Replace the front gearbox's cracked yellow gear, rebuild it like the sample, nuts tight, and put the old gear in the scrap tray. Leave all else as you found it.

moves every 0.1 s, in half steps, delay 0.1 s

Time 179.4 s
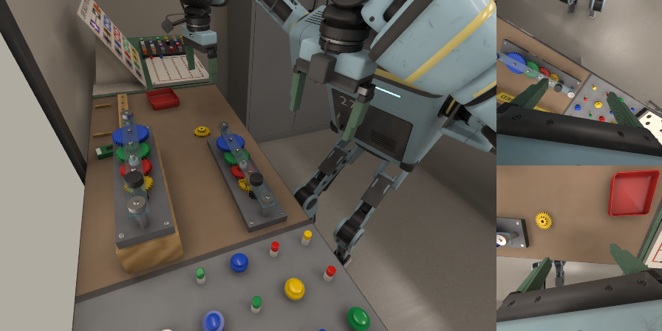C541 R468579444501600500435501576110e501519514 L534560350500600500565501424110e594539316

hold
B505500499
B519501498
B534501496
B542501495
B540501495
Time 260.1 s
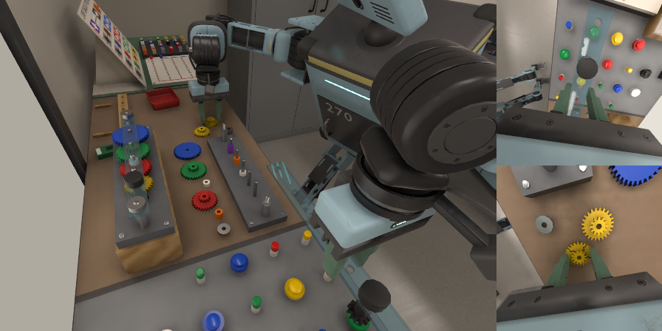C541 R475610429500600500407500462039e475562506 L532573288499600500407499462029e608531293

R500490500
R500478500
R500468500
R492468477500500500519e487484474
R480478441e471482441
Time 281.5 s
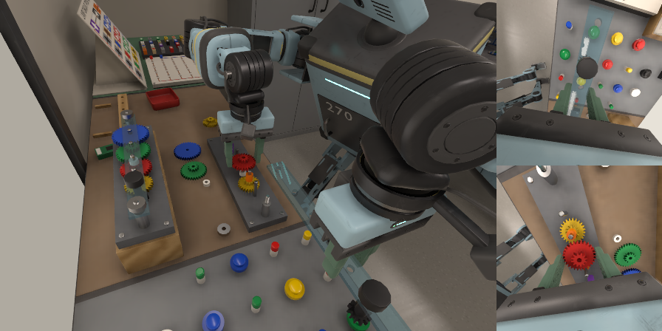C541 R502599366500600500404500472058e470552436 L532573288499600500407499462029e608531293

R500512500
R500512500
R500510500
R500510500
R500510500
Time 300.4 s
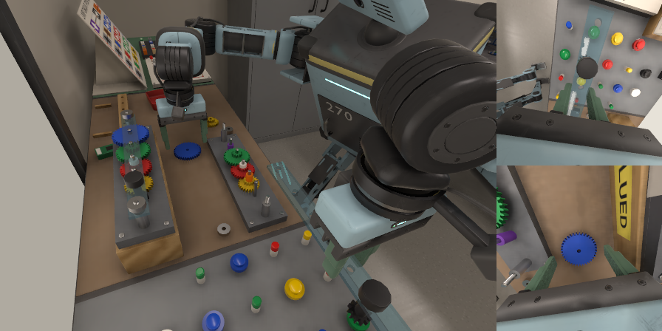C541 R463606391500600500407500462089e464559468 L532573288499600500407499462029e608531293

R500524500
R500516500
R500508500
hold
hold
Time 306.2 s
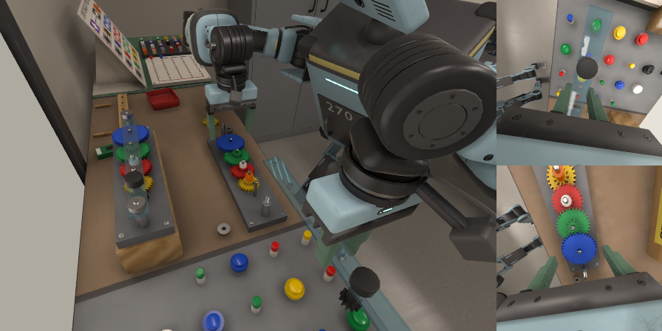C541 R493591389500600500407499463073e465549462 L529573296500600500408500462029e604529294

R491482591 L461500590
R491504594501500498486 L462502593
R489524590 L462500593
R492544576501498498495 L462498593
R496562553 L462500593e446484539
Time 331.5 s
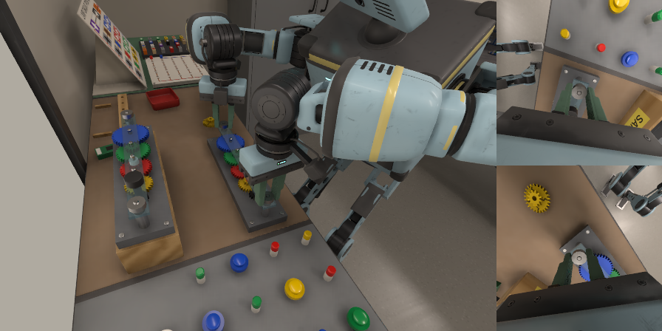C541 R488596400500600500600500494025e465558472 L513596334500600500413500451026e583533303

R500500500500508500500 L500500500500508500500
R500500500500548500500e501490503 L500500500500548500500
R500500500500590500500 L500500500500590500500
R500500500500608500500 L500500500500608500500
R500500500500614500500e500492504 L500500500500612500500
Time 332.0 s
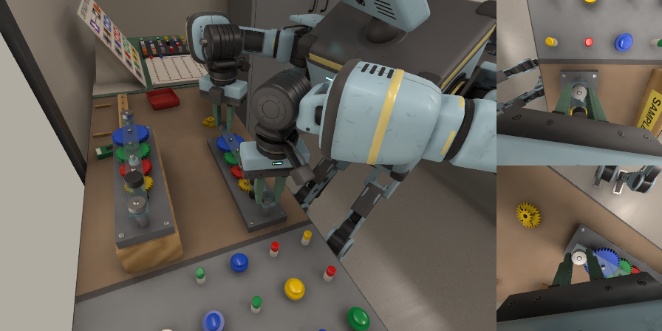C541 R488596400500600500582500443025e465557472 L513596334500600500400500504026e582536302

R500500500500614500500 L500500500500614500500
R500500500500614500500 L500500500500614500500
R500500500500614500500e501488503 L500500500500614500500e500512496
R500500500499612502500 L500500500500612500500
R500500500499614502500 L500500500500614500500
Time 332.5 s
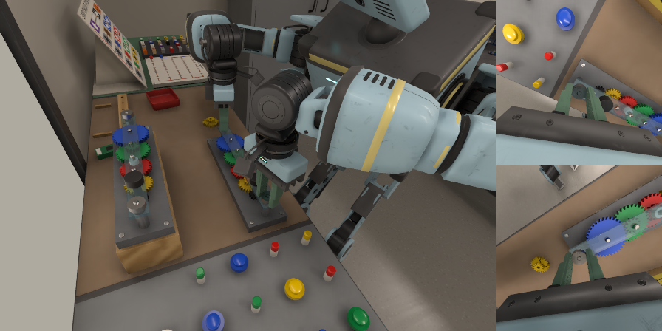C541 R488596400500600500490500400025e465554473 L513596334499600500454499589026e582540300

R500500500500614500500e501490498 L500500500500614500500
R500500500498614499500 L500500500500614500500
R500500500498614499500 L500500500500614500500
R500500500500614500500e501488503 L500500500500614500500e498508499
R500500500500614500500 L500500500500612500500
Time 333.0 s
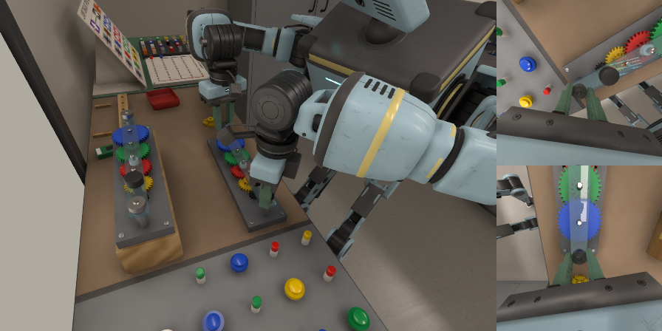C541 R488596400500600500409500459025e465552473 L513597334500600501555500584026e582545299

R500500500500614500500 L500500500500614500500
R500500500499614502500e502490501 L499500502499614502500
R500500500499614502500 L499500502499614502500
R500500500499614502500 L499500502499614502500
R500500500499612502500e502486501 L500500500499614502500e499504502
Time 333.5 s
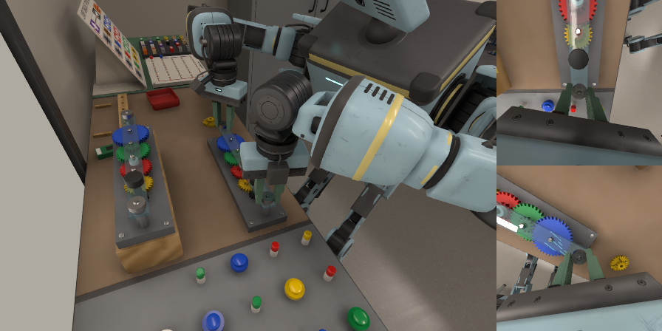C541 R488596400500600500420500560025e465550474 L513597334500600501600500493026e581548299

R500500500499612502500 L500500500500614500500
R500500500500614500500 L500500500500612500500
R500500500500614500500e502490501 L500500500500612500500
R500500500500614500500 L500500500500614500500
R500500500500614500500e503486504 L500500500500614500500
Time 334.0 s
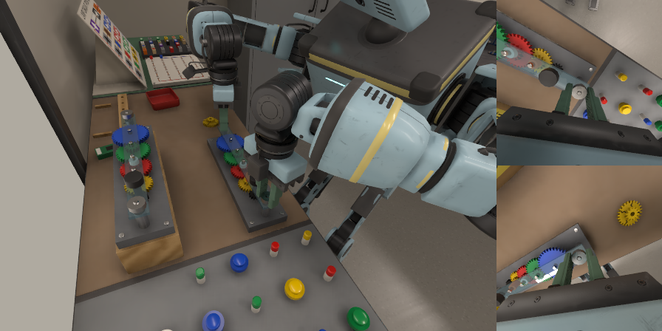C541 R488596400500600500513500599025e466547474 L513597334500600500543500410026e581551299

R500500500500612500500 L500500500500614500500
R500500500499606502500 L500500500500606500500e500500500
R500500500499568502500 L500498500500566500500
L500498500500524500500
hold
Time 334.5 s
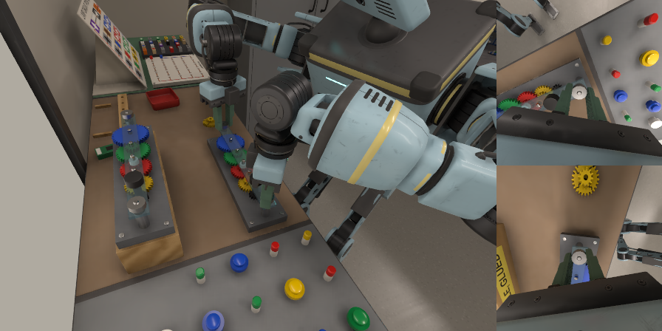C541 R488596400500600500575500566025e466545474 L513597334500600500473500404026e581551299

hold
hold
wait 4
R500500500498500499515 L500496500500500500515
R500500500498500499511 L500496500500500500510
hold
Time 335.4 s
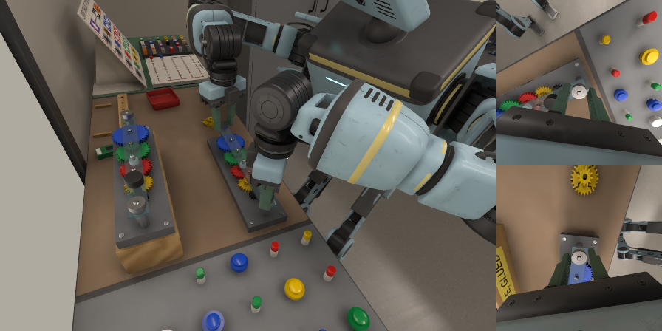C541 R488596400501600500575500566040e466545474 L513596334500600500473500404039e581551299

hold
hold
hold
R500500500500500500507
hold
R500500500500476500500 L500502500500474500500
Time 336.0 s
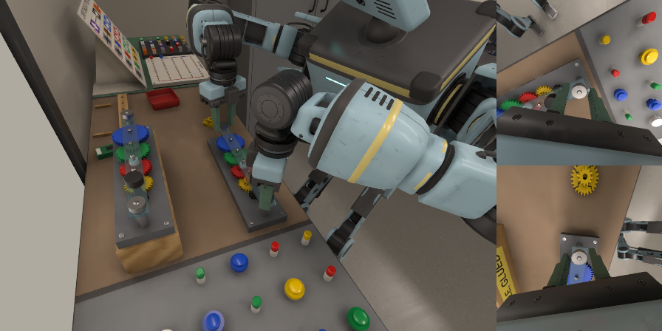C541 R488596400500600500575500566036e466545475 L513596334500600500473500404036e581551299

R500500500502430501500 L500502500500430500500
R500500500502398501500 L500500500500398500500
R501500498500388500500e498508499 L500500500500388500500
R500500500500386500500 L500500500500386500500
R500500500500386500500 L502500501500386500500e501486503
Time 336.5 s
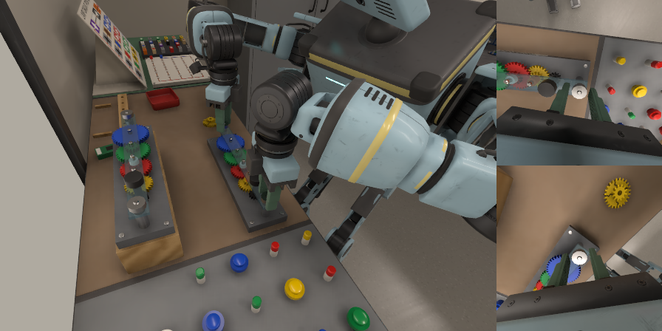C541 R488596400500600500509500600036e466548474 L513596334500600500546500411036e581550299

R500500500500386500500e499508497 L500500500500386500500
R500500500500386500500 L500500500500386500500
R500500500500388500500 L500500500500388500500
R500502500502386501500e498506499 L500500500499386502500
R500500500502386501500 L500500500499386502500
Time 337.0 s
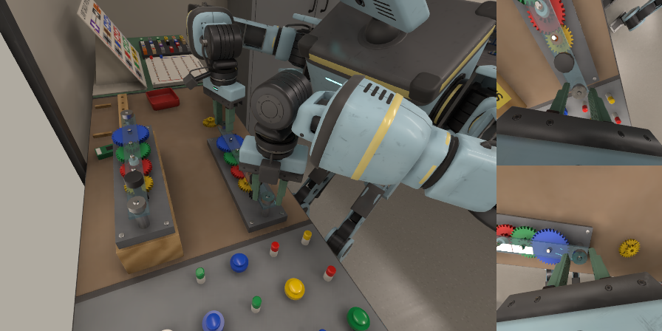C541 R488596400500600499418501557036e466550474 L513596334500600500600500497036e581547299

R500500500500386500500 L500500500500386500500
R500500500500388500500 L500500500502386501500e501486503
R500500500502388501500e499504497 L500500500500388500500
R502500501502386501500 L502500501500388500500
R500500500500386500500 L500498500499386502500
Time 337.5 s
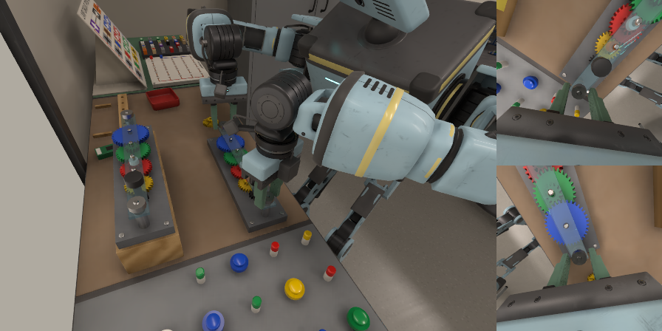C541 R488596400500600500410500456036e465552473 L513596334500600500552500585036e582543300

R500500500501386498500 L500500500500386500500
R500500500500386500500e500504496 L500500500500386500500
R500500500500388500500 L500500500500388500500e503482504
R500500500500386500500 L500500500500386500500
R500500500500386500500 L500500500500386500500
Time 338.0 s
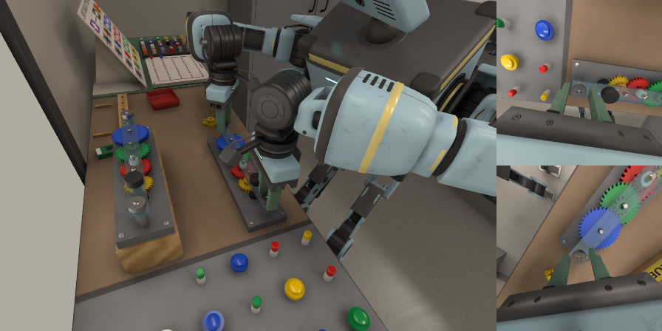C541 R488596400500600500484500401036e465554473 L513596334500600500460500592036e582541300

R500502500500388500500 L500500500499388502500
R498500499499388502500e498506499 L500498500499388502500e503476506
R500500500500386500500 L500500500500386500500
R500498500500388500500 L500500500502388501500
R500500500500386500500e500508496 L500500500502386501500
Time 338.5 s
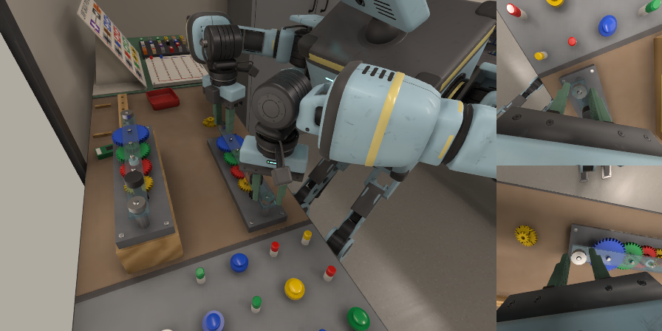C541 R488596400500600500584500446036e465558472 L513596335500600500400500500036e583535302

R500500500500412500478 L501500498500412500478
R500500500500458500500 L500498500500458500500
R500500500500488500500
hold
L499500502500500500500
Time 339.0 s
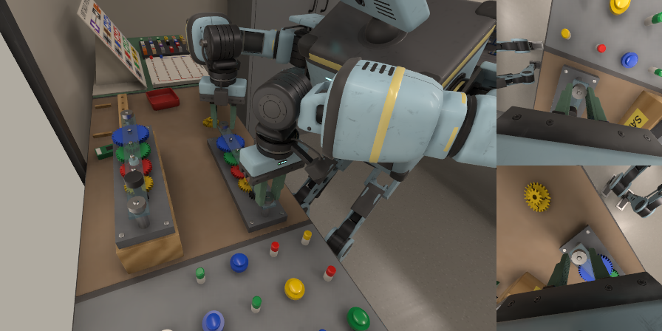C541 R488596400500600500600500494036e465558472 L513596334499600500413499451025e583533303

hold
hold
hold
R502500501500526500500 L500500500500526500500
R500500500500570500500e500492504 L500500500500570500500
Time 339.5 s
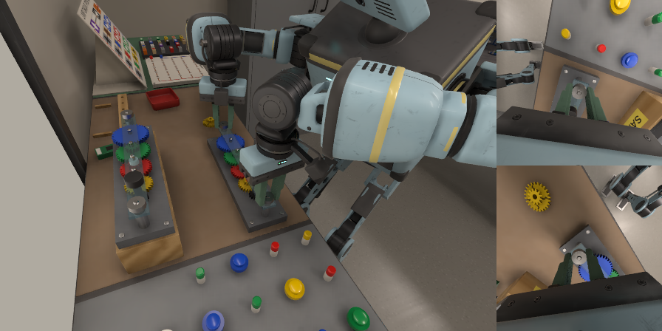C541 R488596400500600500600500492025e465558472 L513596334499600500412499453025e583533303

R502500501500602500500 L500500500500602500500
R502500501500614500500 L499500502500614500500
R502500501500614500500e501490503 L499500502498614499500e497512498
R502500501500614500500 L499500502498614499500
R502500501500612500500 L500500500498612499500
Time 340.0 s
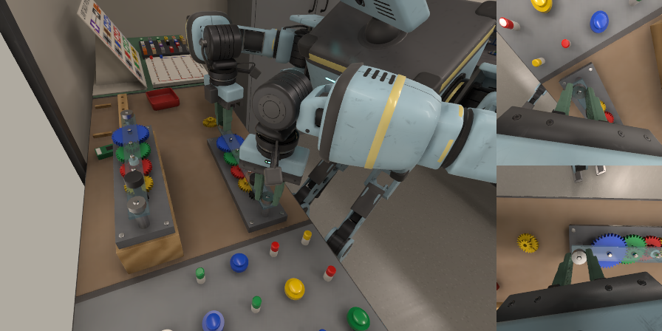C541 R487596400500600500542500409025e465556473 L513596334499600500416499554025e582538301

R503500499500612500500e500490504 L500500500501614498500
R503500499500614500500 L500500500501614498500
R503500499500614500500 L500500500500614500500
R503500499499614502500e501488503 L500500500500614500500
R501500498499614502500 L500500500500614500500
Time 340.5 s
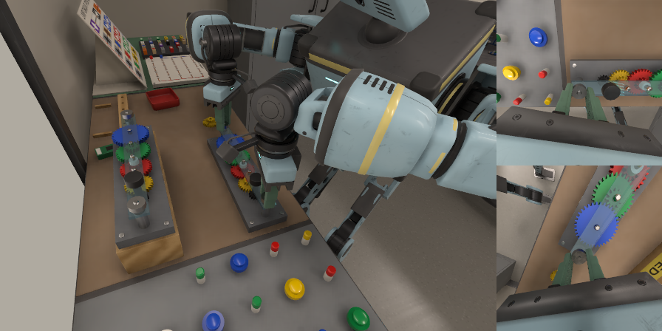C541 R487596400500600500442500419025e465554473 L513596334500600500505500600025e582543300

R501500498498614499500 L500500500500614500500
R501500498498612499500e503490504 L500500500500612500500e498510499
R501500498497614501500 L500500500500612500500
R501500498499614502500 L500500500500614500500
R501500498499614502500e502488501 L500500500500614500500
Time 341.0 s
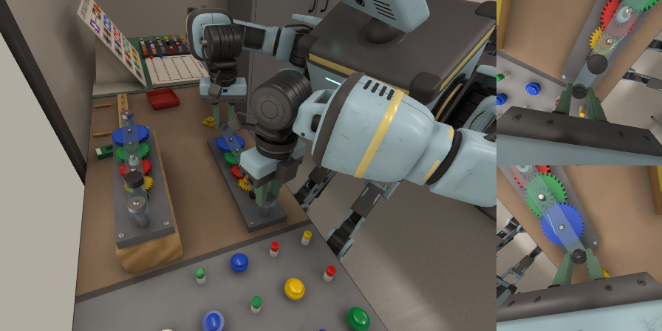C541 R488596400500600500401500511025e465552473 L513596334500600500590500545025e581546299

R501500498499614502500 L500500500500614500500
R499500497499614502500 L500500500500614500500e501508498
R499500497500612500500 L500500500500612500500
R499500497499614502500e502484505 L500500500500614500500
R498500499499614502500 L500500500500614500500
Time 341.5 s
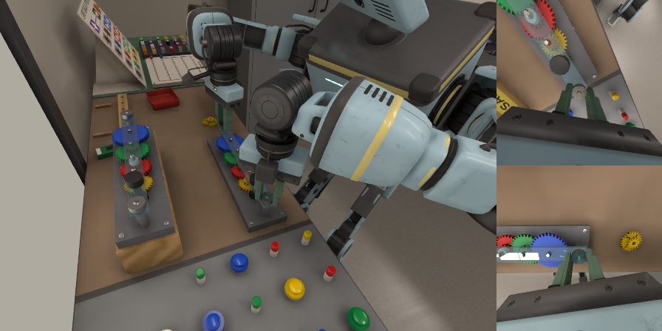C541 R488596400500600500461500592025e466549474 L513597334500600500583500444025e581549299

R498500499497614501500 L500500500500614500500
R498500499498614499500 L500500500500614500500e501506498
R498500499498614499500 L500500500500612500500
R498500499499612502500e503484504 L500500500500612500500
R498500499499588502500 L500500500500590500500
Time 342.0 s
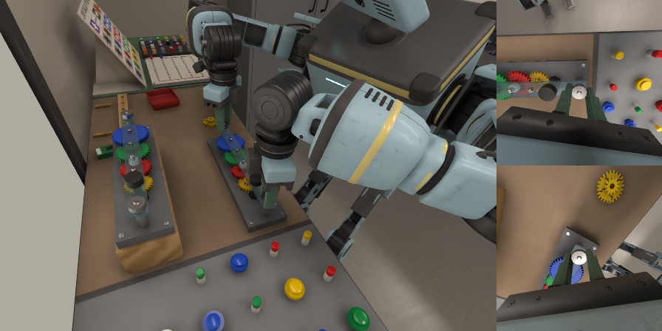C541 R488597400500600500561500579025e466546474 L513597334500600500492500400025e581552299

R498500499499544502500 L500500500500544500500
L499500502500512500500
hold
hold
R500500500499500502514 L500500500500500500515
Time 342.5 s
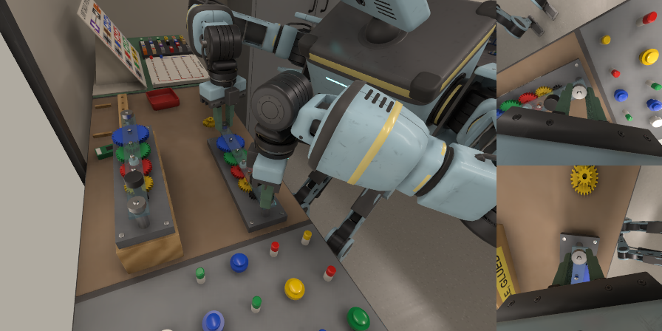C541 R488597400500600500575500566025e466545474 L513597334500600500473500404025e581552299

R500500500499500502511 L500500500500500500511
hold
hold
hold
hold
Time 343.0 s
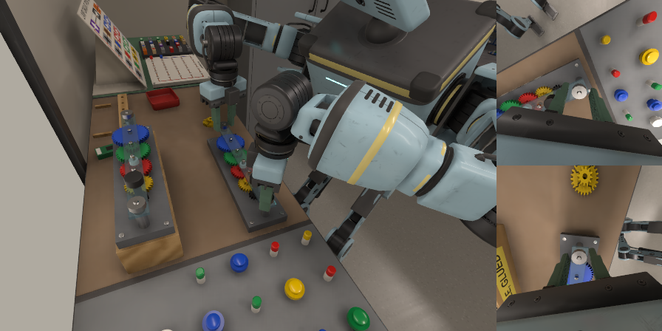C541 R488597400500600500575500566036e466545474 L513597334500600500472500404036e581552299

R500500500500474500500 L500500500500474500500
R500500500501430498500 L500500500500428500500
R500500500501398498500 L500500500500396500500
R500500500500386500500e499506497 L500500500500386500500e501486498
R500502500500384500500 L500500500500386500500
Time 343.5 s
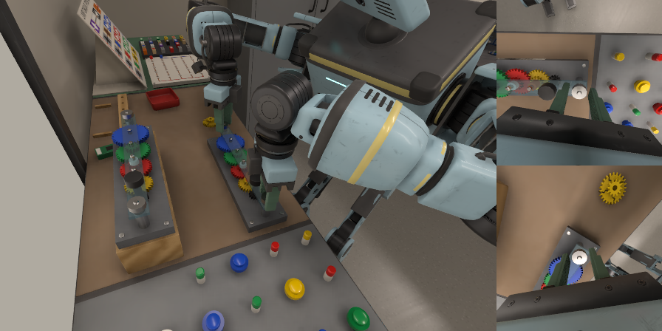C541 R488597400500600500519500598036e466547474 L513597334500600500538500408036e581551299

R500500500500386500500 L500500500500386500500
R500500500500386500500e499508497 L500500500500386500500
R500500500502386501500 L500500500500386500500
R500500500502386501500 L500500500500386500500e501484503
R500500500500386500500 L500500500500384500500
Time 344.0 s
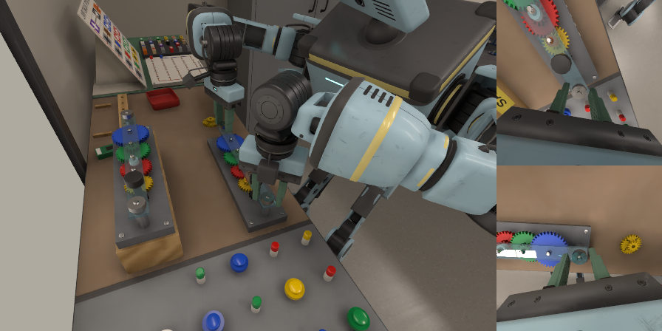C541 R488597400500600500423500564036e466550474 L513597334500600500599500489036e581548299

R500500500500384500500e499508497 L499500502499384502500
R500500500500384500500 L500500500499386502500
R500500500500384500500 L500500500502386501500
R500502500500386500500e497510498 L500500500502384501500
R500500500502386501500 L500500500500384500500
